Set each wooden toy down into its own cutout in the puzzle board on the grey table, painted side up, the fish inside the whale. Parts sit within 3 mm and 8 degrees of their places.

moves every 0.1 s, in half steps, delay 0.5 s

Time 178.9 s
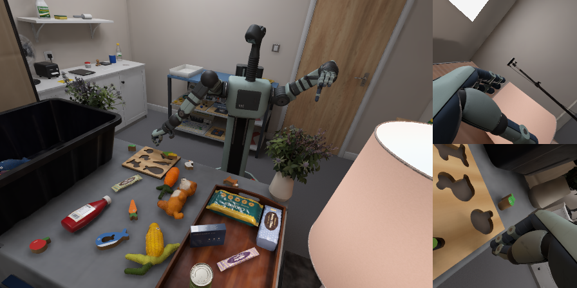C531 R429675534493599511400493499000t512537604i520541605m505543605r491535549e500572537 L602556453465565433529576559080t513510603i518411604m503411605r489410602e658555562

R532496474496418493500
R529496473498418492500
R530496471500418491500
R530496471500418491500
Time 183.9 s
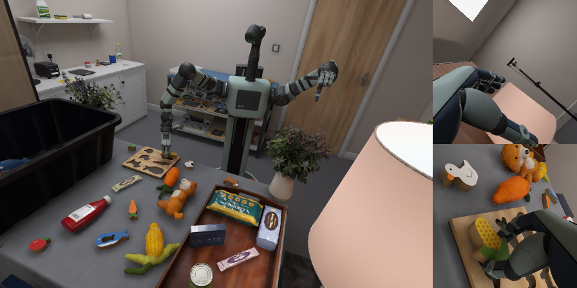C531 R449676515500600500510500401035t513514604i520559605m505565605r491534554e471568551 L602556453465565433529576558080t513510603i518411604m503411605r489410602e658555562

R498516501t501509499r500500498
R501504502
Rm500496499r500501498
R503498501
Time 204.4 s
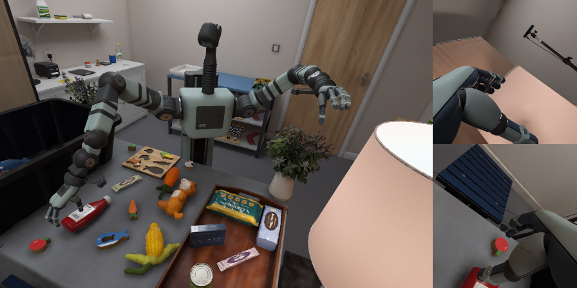C531 R392657374500600500441500419062t512502605i520577606m505577605r492534555e409567451 L586556394491566425507576565080t513510603i518411604m503411605r489410602e600556516

hold
hold
hold
hold
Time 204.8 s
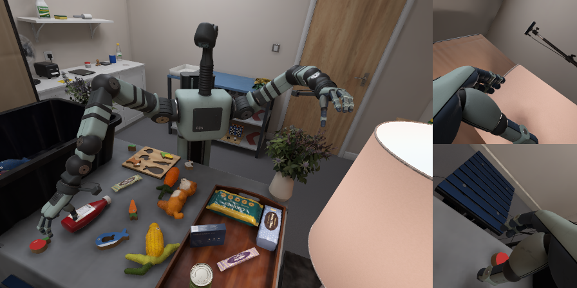C531 R392657369500600500443500418062t512502605i520577606m505577605r492534555e408567447 L585556392492566425506576565080t513510603i518411604m503411605r489410602e599556515

hold
hold
hold
R482508500500510500500
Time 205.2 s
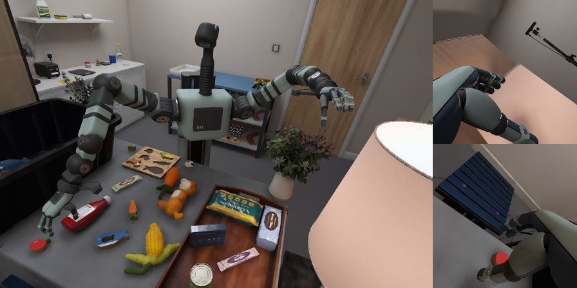C531 R392657369500600500442500418062t512502605i520577606m505577605r492534555e409567447 L586556393492565425506576565080t513510603i518411604m503411605r489410602e599555515

R462520500500522500500
R440532502500532500500
R425536503500540500500
R417536505498544501500
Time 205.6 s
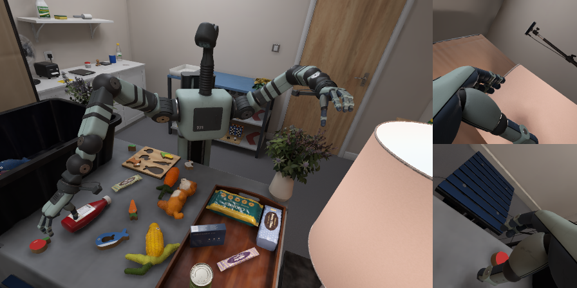C531 R392657369500600500442500418062t512502605i520577606m505577605r492534555e408567447 L586556393492565425506576565080t513510603i518411604m503411605r489410602e599555515

R417532505498546501500
R430530505498540501500
R447526503500530500500
R471520504
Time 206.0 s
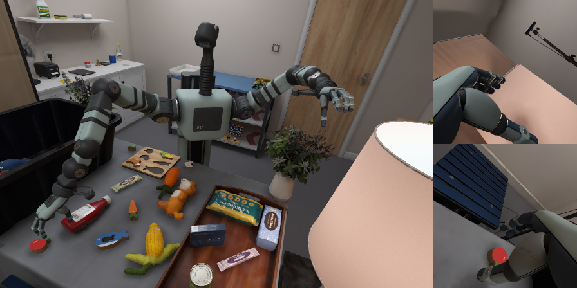C531 R385661369500600500432500427062t512502605i520577606m505577605r492534555e408571444 L586556393492565425506576565080t513510603i518411604m503411605r489410602e599556515

R488512504
R499504503498500501500
hold
hold
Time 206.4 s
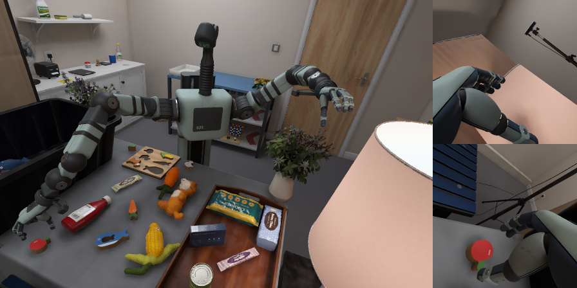C531 R368668370500600500413500451062t512502605i520577606m505577605r492534555e408582438 L586556392492565425506576565080t513510603i518411604m503411605r489410602e599555515

hold
R500522504
R501544506
R500550504
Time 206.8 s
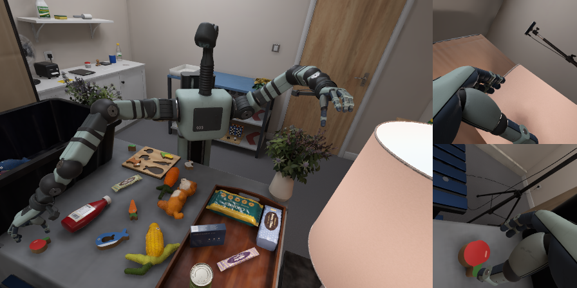C531 R364672370500600500410500457062t512502605i520577606m505577605r492534555e408586437 L586556392492565425506576565080t513510603i518411604m503411605r489410602e599555515

R500540500500500500500i500501500m500498500
R501530502t500504500i500498500m500495500
R501520502i500496500
R503512501i500493500m500495500
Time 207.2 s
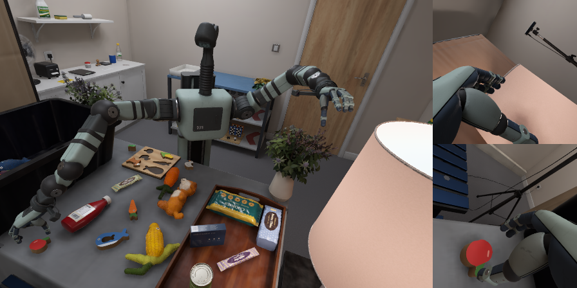C531 R364675370500600500410500457062t512502605i520577606m505577605r492534555e408587436 L586556393492565425506576565080t513510603i518411604m503411605r489410602e599555515

R501506502t500503500i500498500
Rt500503500i500498500
Rt500501500i500502500
R501498502t500505500i500498500m500496500r500500499
